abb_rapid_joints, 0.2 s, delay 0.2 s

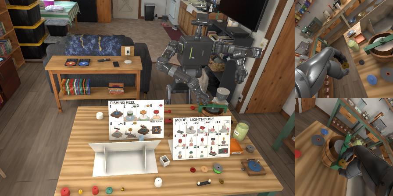R joints 83 33 -94 78 113 -52 -46, 508 -68 208, 0 1 -100, 18 98 1, 33, tips 15 23 124, 24 70 125, 7 71 126, -10 40 66, -21 39 60. L joints 96 62 -84 126 64 -84 67, 422 246 353, 2 0 -100, -100 -5 -2, 19, tips 15 -28 124, 23 -63 125, 6 -62 125, -10 -43 56, -22 -42 51. Torso joints 379. Base. Camera 1709 -743 1161, -80 15 -58, 14 99 6
T_ROB_R: MoveAbsJ [82.8,33.4,-94.1,78.3,112.6,-51.5,-45.6], vmax, fine, tool0;
T_ROB_R: g_MoveTo 33.0;
T_ROB_R: Set_thumb [14.8,22.6,124.0];
T_ROB_R: Set_index [24.1,70.5,125.1];
T_ROB_R: Set_middle [6.7,70.8,125.5];
T_ROB_R: Set_ring [-9.8,40.2,65.9];
T_ROB_R: Set_little [-21.4,38.8,59.5];
T_ROB_L: MoveAbsJ [96.0,61.8,-83.6,125.9,64.3,-83.7,67.0], vmax, fine, tool0;
T_ROB_L: g_MoveTo 19.1;
T_ROB_L: Set_thumb [15.2,-28.4,124.2];
T_ROB_L: Set_index [23.3,-62.7,125.1];
T_ROB_L: Set_middle [6.2,-62.2,125.2];
T_ROB_L: Set_ring [-10.3,-42.9,55.9];
T_ROB_L: Set_little [-22.1,-41.9,50.9];
Set_torso [379.0];
Set_base [0.0,0.0,0.0];

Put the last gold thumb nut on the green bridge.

T_ROB_R: MoveAbsJ [79.9,13.6,-85.0,42.5,119.0,-93.1,-102.6], vmax, fine, tool0;
T_ROB_R: g_MoveTo 33.2;
T_ROB_R: Set_thumb [14.8,22.1,124.3];
T_ROB_R: Set_index [24.1,69.9,125.1];
T_ROB_R: Set_ring [-9.8,39.9,66.2];
T_ROB_R: Set_little [-20.7,39.5,59.7];
T_ROB_L: MoveAbsJ [96.1,61.9,-83.5,125.9,64.3,-83.7,67.0], vmax, fine, tool0;
T_ROB_L: g_MoveTo 4.2;
T_ROB_L: Set_thumb [16.3,-42.2,120.2];
T_ROB_L: Set_index [22.2,-55.0,122.5];
T_ROB_L: Set_middle [5.9,-57.2,123.0];
T_ROB_L: Set_ring [-10.5,-43.2,55.8];
T_ROB_L: Set_little [-21.5,-41.5,51.3];
Set_base [0.1,0.0,0.0];
